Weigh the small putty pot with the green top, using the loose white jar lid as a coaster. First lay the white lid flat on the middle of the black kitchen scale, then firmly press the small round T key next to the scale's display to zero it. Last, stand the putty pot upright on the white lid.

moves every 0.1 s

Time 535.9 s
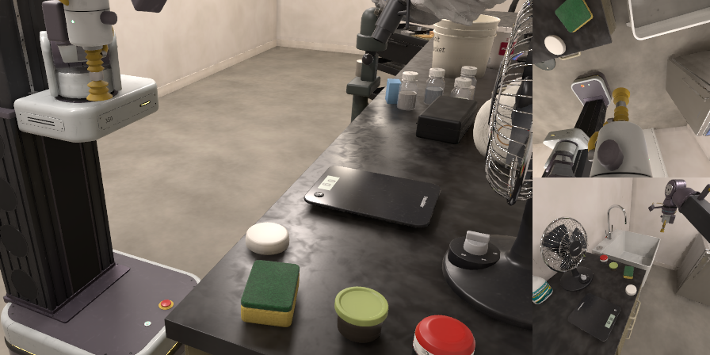C525 R460535373501600500457500410040e451495395

hold
R503503504
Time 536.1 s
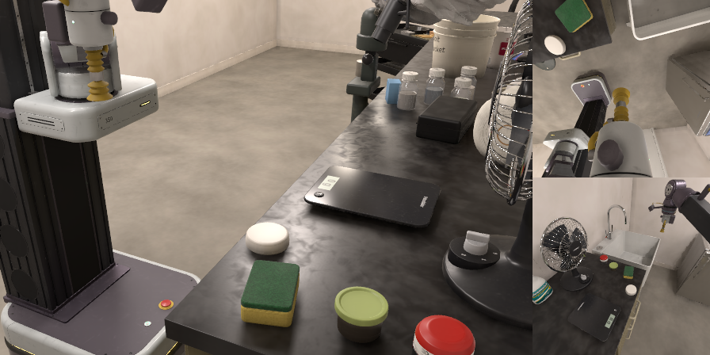C525 R460535373501600500457500410040e451495395

R508508510
R516514518
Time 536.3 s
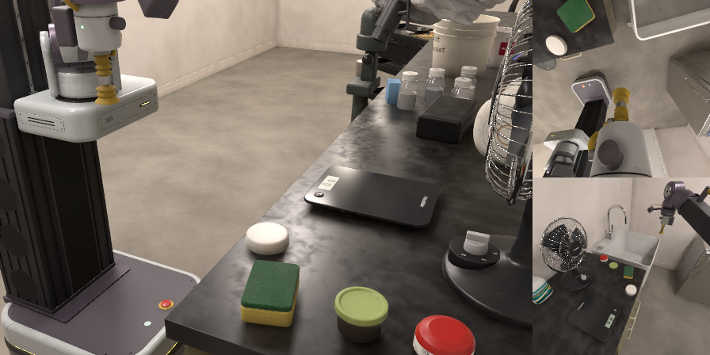C525 R462537376501600500457501410040e452496397

R521519525
R527523530
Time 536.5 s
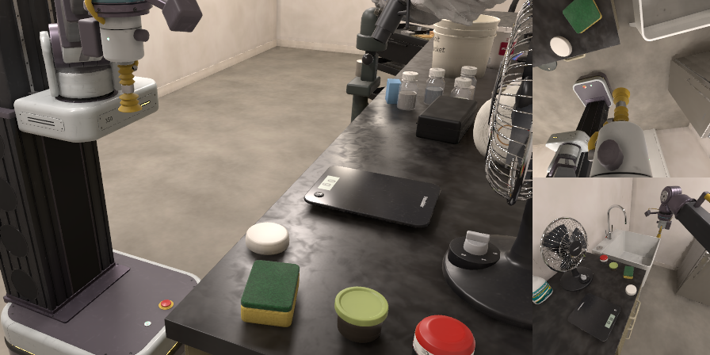C525 R467542381501600500457500410040e456500401

R530525533
R531526534
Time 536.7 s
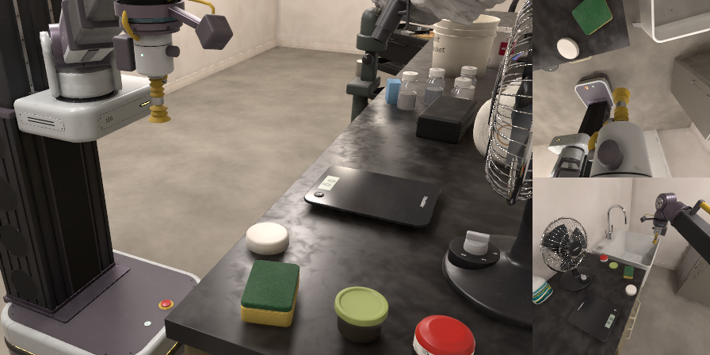C525 R473547388501600500457500410040e461504408

R531527534
R530528535
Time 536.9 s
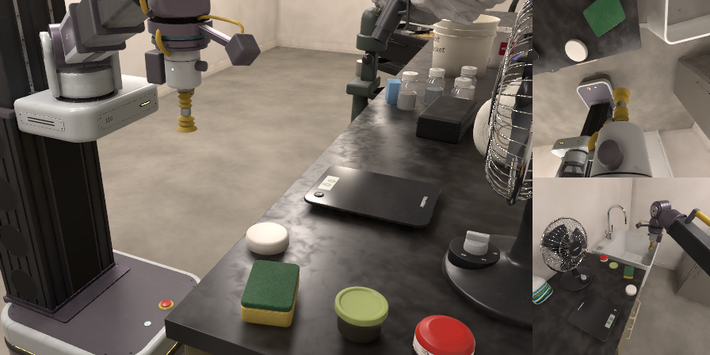C525 R478551394501600500457500410040e466510415

R530528535
R529529536
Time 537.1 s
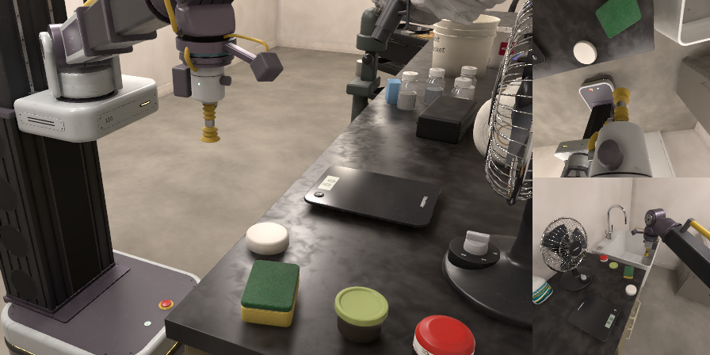C525 R485558402501600500457500410040e471515421

R529530534
R527535532
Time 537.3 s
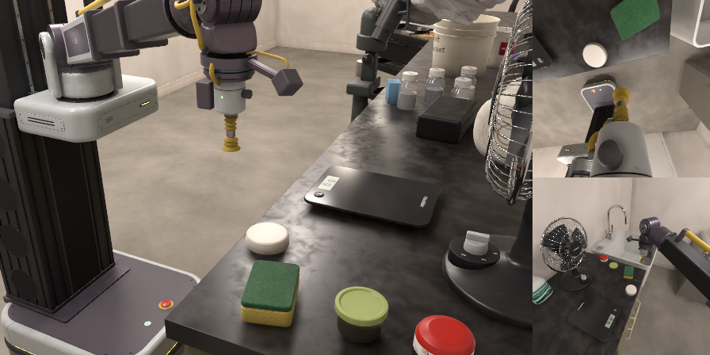C525 R491565409501600500457500410040e476520428

R525537530
R522540528
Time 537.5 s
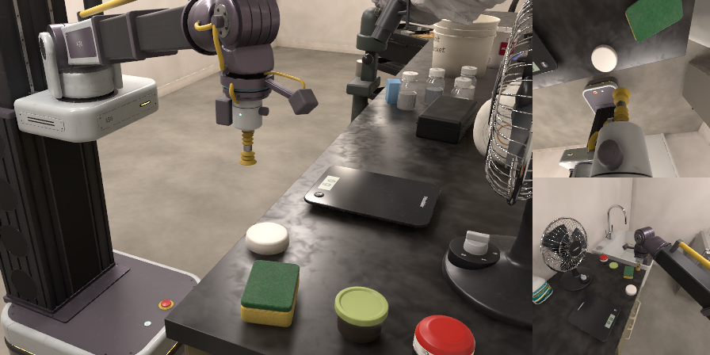C525 R496573415501600500457500410040e481527434

R519543524
R515544518
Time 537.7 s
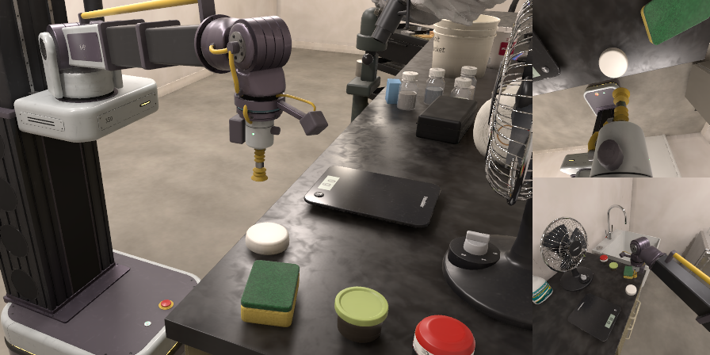C525 R499579419501600500457500410040e484535439

R511542512
R507535507
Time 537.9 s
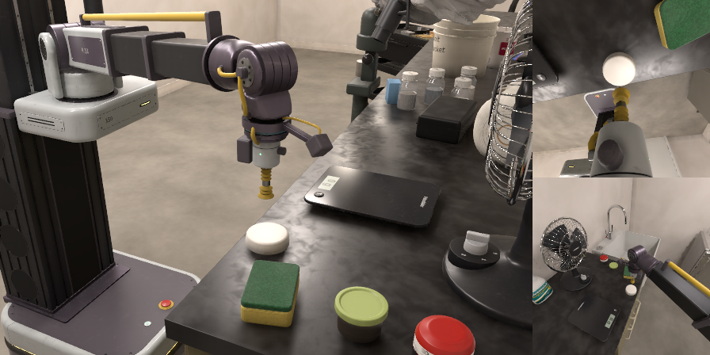C525 R502590422501600500457500410040e486543442

R504527503
R502516500
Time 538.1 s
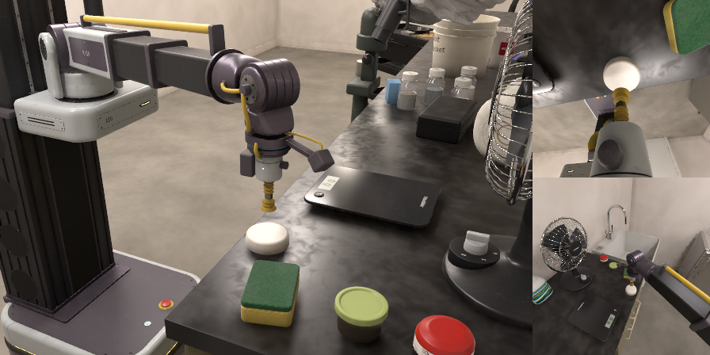C525 R502595423501600500457500410040e487548442

hold
R500501500
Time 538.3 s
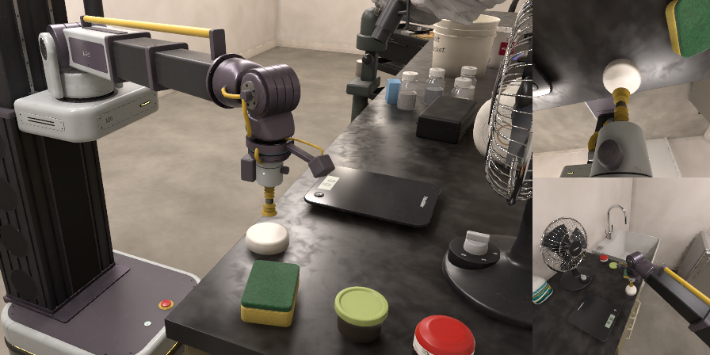C525 R502596423501600500457500410040e487550442

hold
hold
R499508500
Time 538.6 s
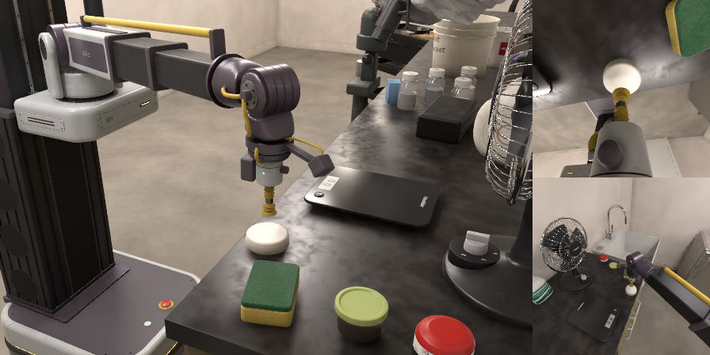C525 R502596423501600500457500410040e487549442

R498517500500500500460
R498521500
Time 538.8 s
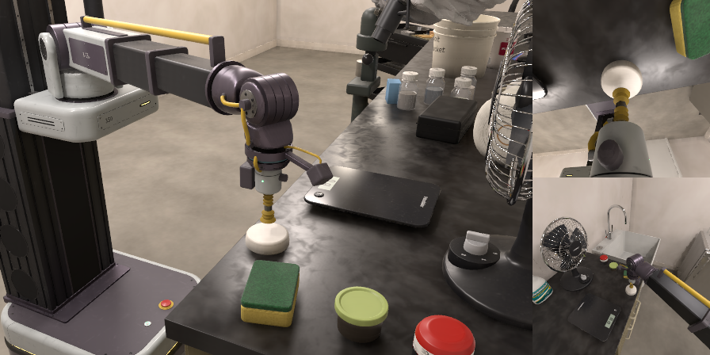C525 R502600423501600500457501410040e487552442

R499517500
R500512500
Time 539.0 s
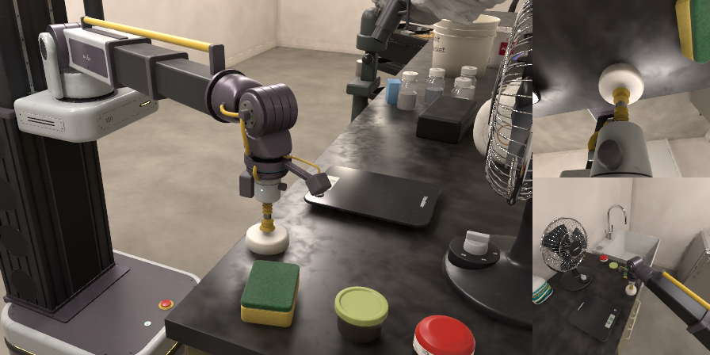C525 R502603423501600500457500410040e486556442

R500509500
hold
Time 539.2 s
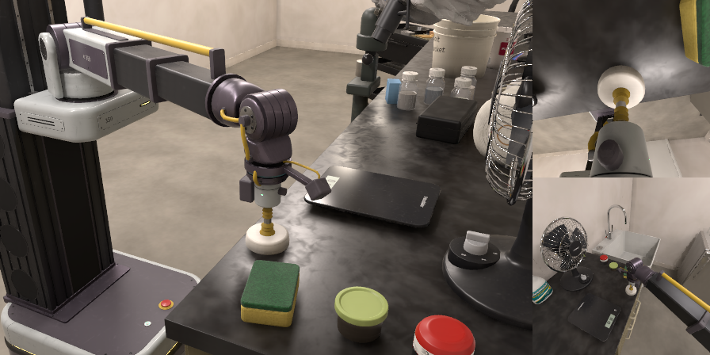C525 R502605423501600500457500410000e486557442

hold
hold
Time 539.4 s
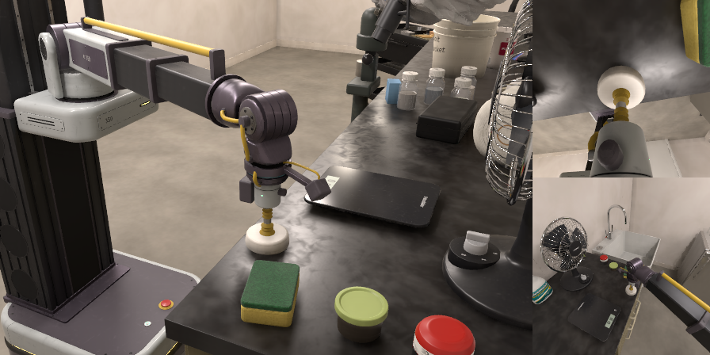C525 R502605423501600500457500410000e486558442

hold
hold
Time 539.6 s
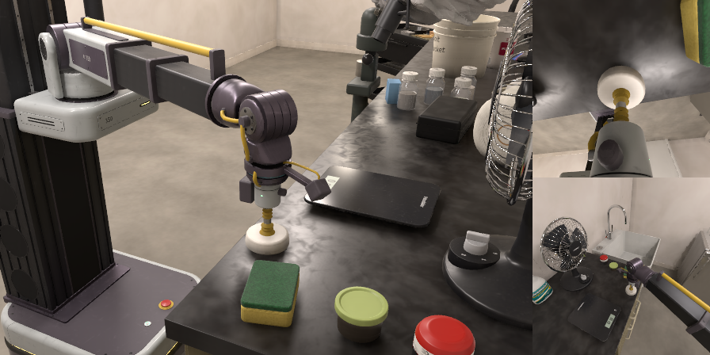C525 R502605423501600500457500410000e486558442

R500489500
R501477501
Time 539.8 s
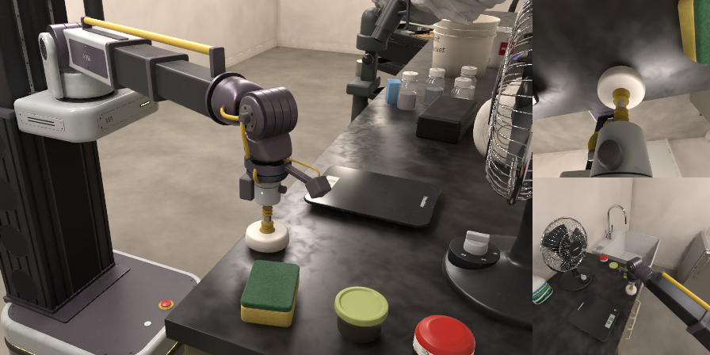C525 R502602423501600500457500410000e486557442

R505464504
R512461508
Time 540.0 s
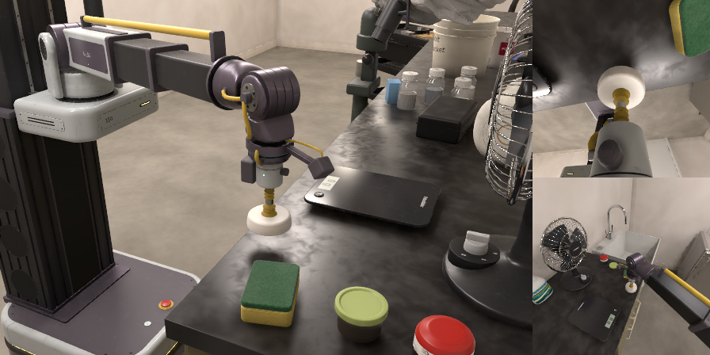C525 R503595424501600500457500410000e487550443

R526469518
R540482529
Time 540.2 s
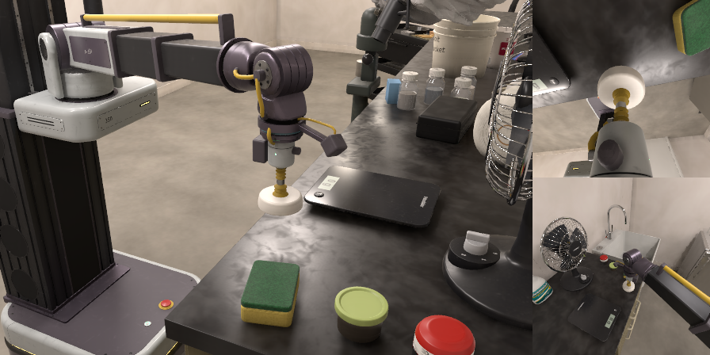C525 R509589428501600500457500410000e491544445

R549492535
R551497536
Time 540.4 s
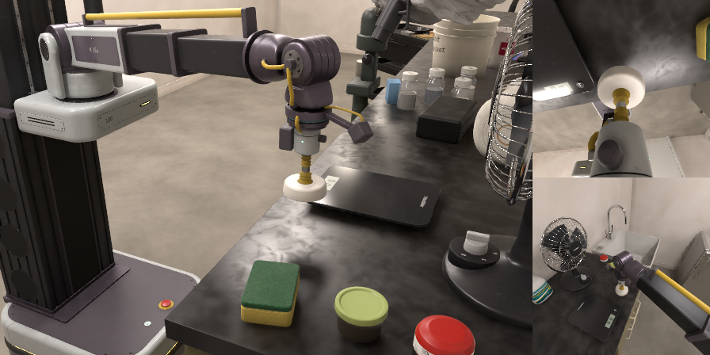C525 R517588433501600500457500410000e500542452

R550499534
R550500534
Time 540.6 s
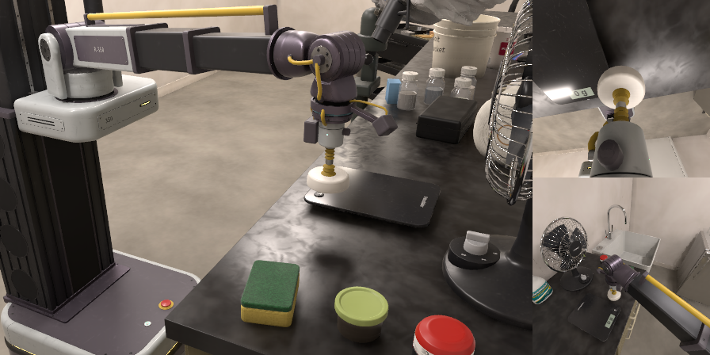C525 R529587442501600500457500410000e509542458

R551500533
R549502532
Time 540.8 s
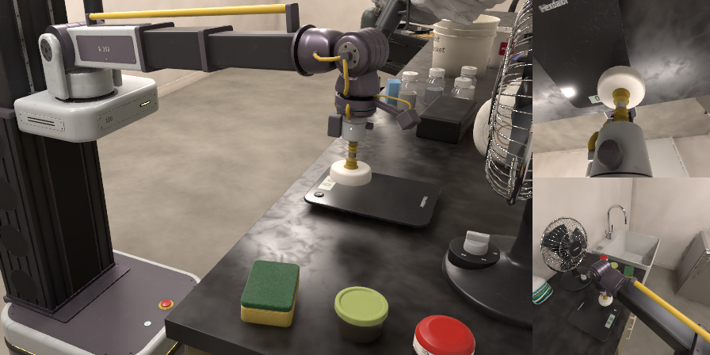C525 R537588447501600500457500410000e518542463

R544507529
R535513524
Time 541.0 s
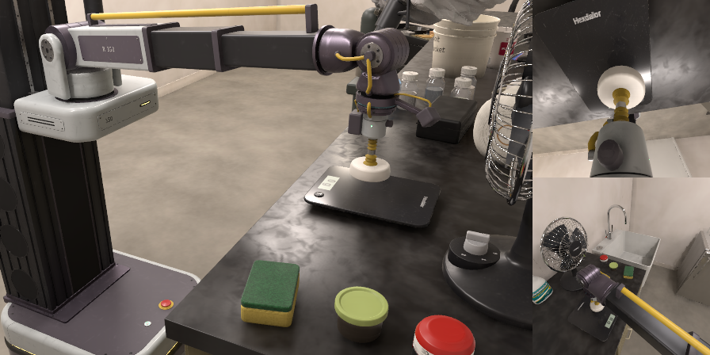C525 R548589455501600500457500410000e526543469

R522518515
R512518508
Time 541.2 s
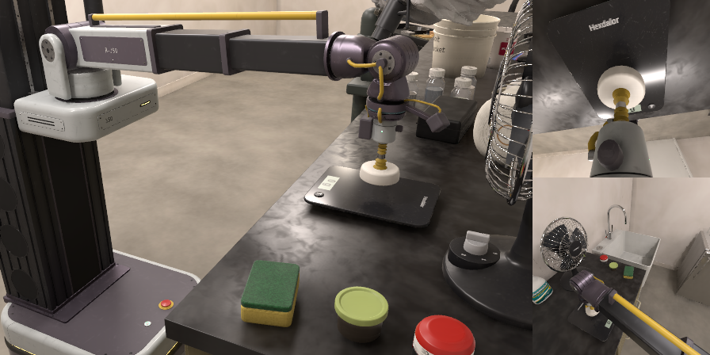C525 R552593457501600500457500410000e531546472

R504512503
hold
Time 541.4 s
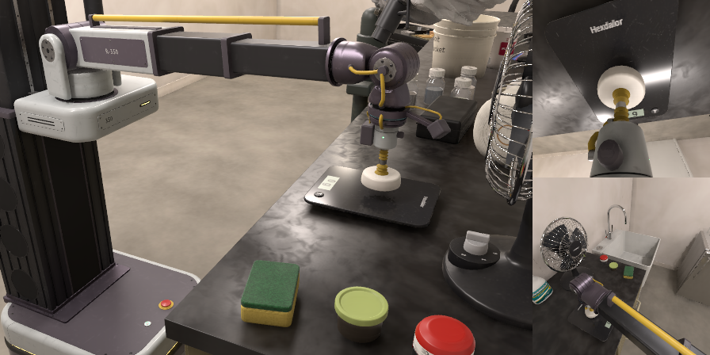C525 R553595458501600500457500410000e532549472

hold
hold
R499508499
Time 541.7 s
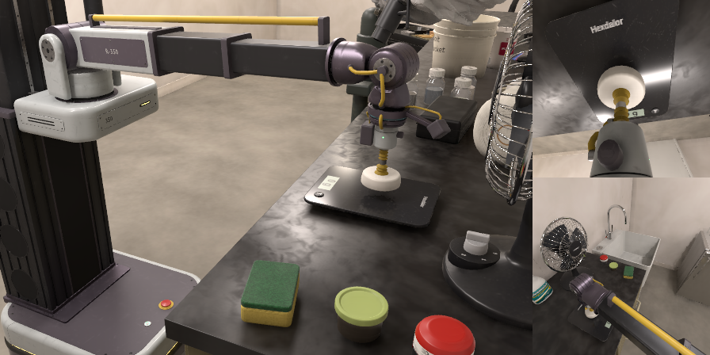C525 R553595458501600500457500410000e532549472

R498515499
R499516500
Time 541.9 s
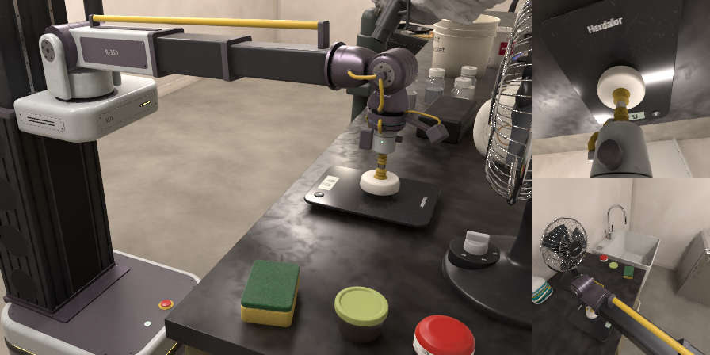C525 R552598458501600500457500410000e532552472

R500510500
R500506500
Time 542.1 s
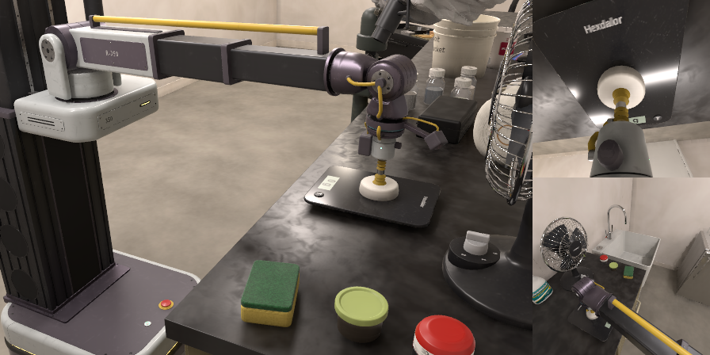C525 R552600458501600500457500410000e532553472

R499504500500500500530
hold
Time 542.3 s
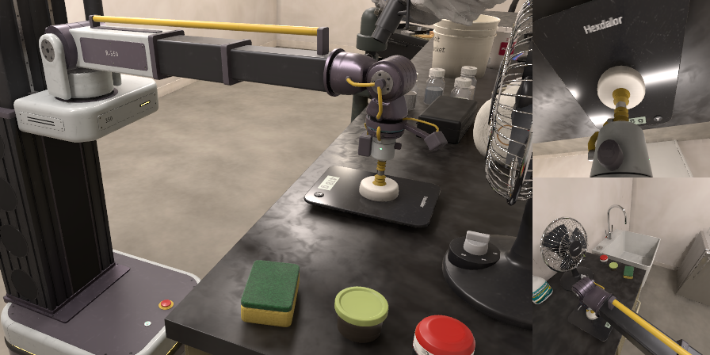C525 R552600458502600500457500410000e532554472

hold
hold
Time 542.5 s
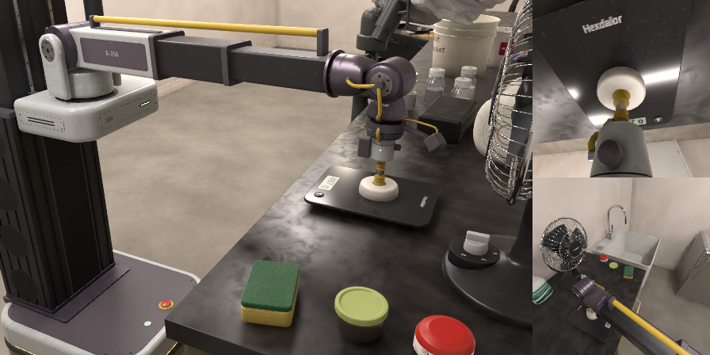C525 R552601458501600500457500410040e532554472

hold
hold
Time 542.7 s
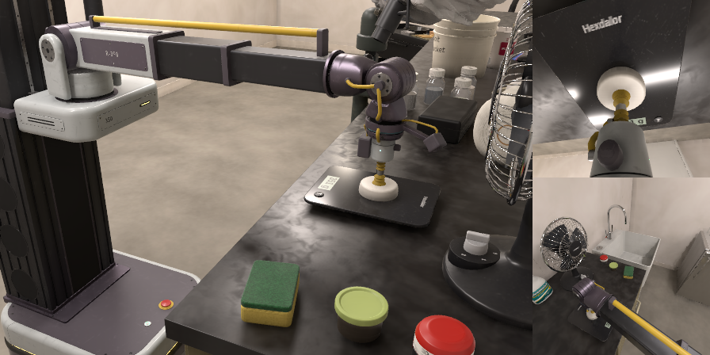C525 R552601458501600500457500410040e532554472

R500493499
R498485499
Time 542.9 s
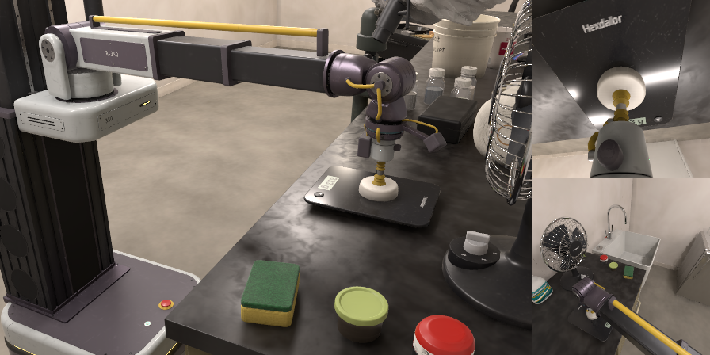C525 R552600458501600500457500410040e532553472

R490479499
R478478499
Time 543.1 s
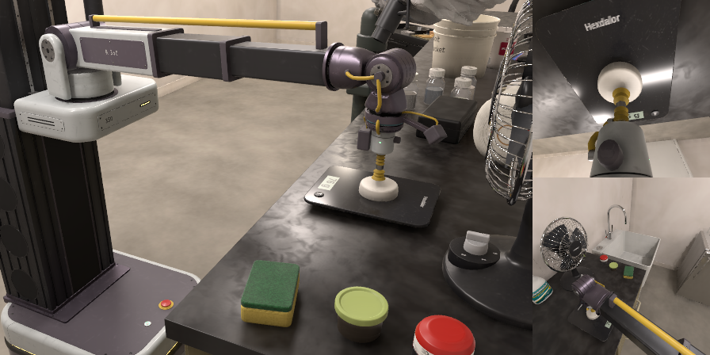C525 R551596458501600500457500410040e530550472

R465484498
R457494497
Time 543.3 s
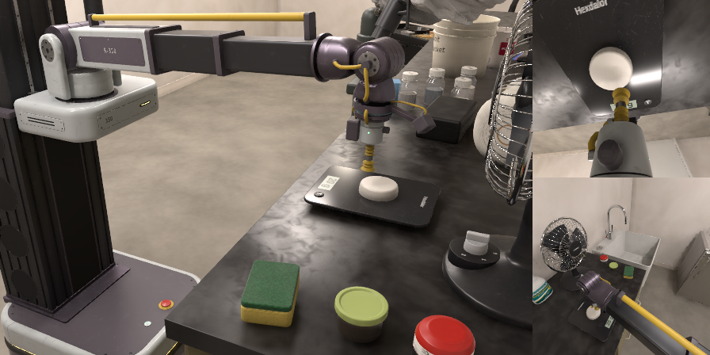C525 R544592457501600500457500410040e524547472

R457503497
R461507497
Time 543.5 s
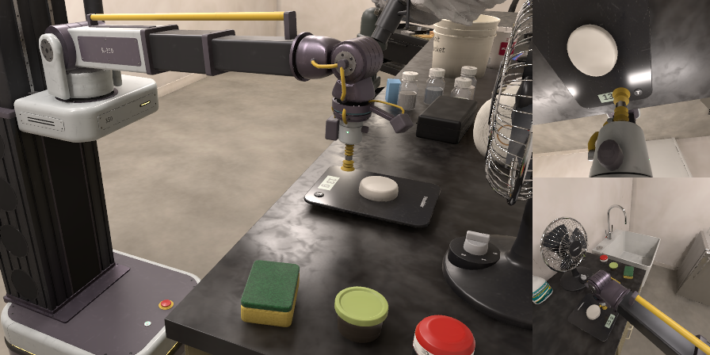C525 R535593457502600500457501410040e515547472

R472511498
R484512499
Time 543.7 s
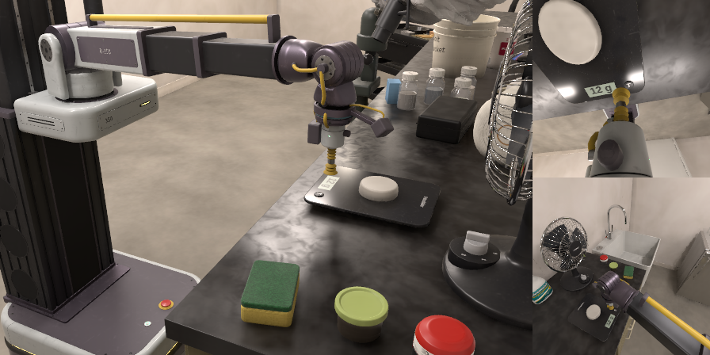C525 R529595456502600500457501410040e509549472

R494509500
hold
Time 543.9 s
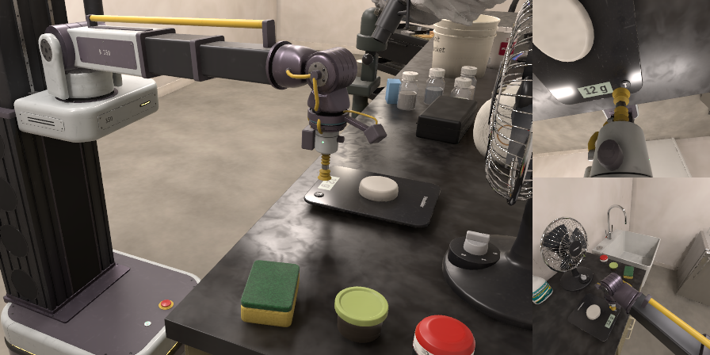C525 R527597456501600500457501410040e508551472

R500500500
hold
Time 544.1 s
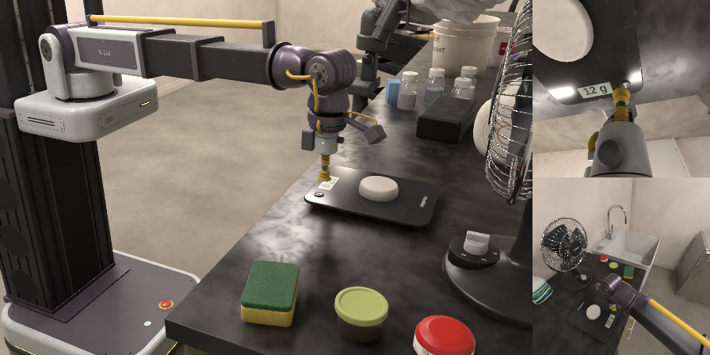C525 R527597456501600500457500410040e508551472

hold
R500510500
R500520499
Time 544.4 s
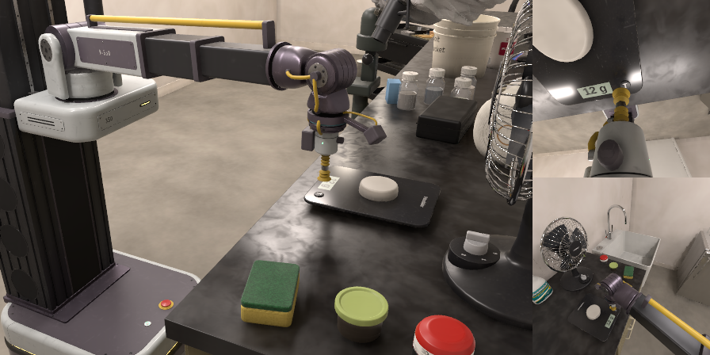C525 R527598456501600500457500410040e508552472

R500523499
R500519499
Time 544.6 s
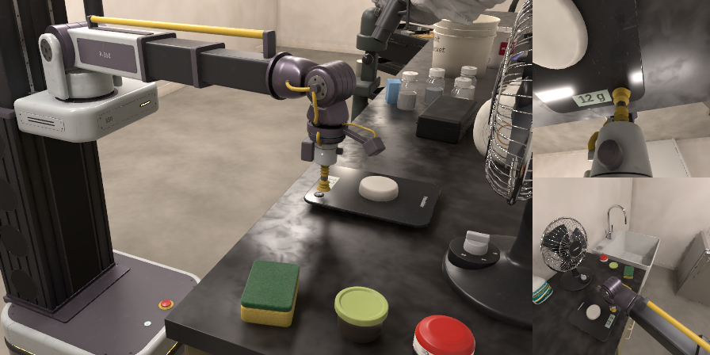C525 R527603456501600500457500410040e508556472

R500514501
R499511501
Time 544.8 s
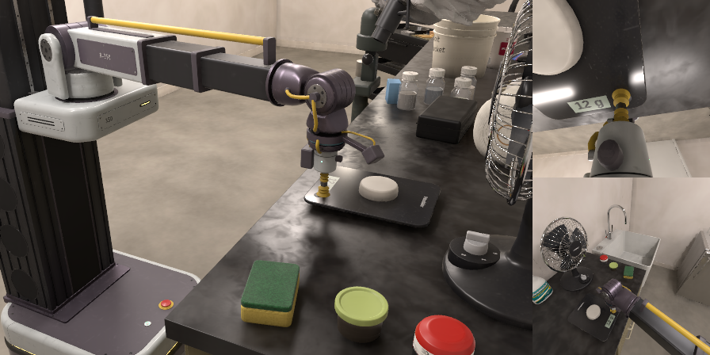C525 R527606456501600500457500410040e508559472

hold
R499504500
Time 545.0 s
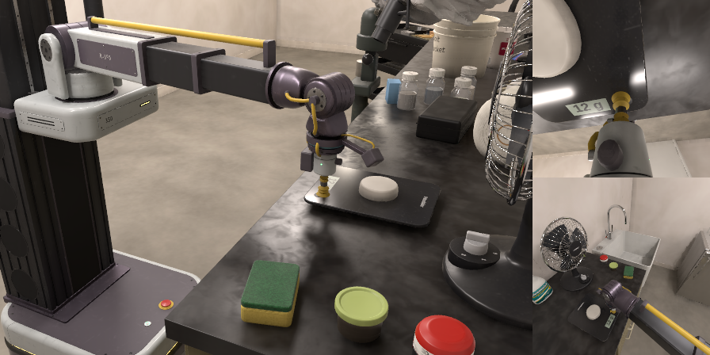C525 R527607456501600500457500410040e508559472

hold
hold
R499493501
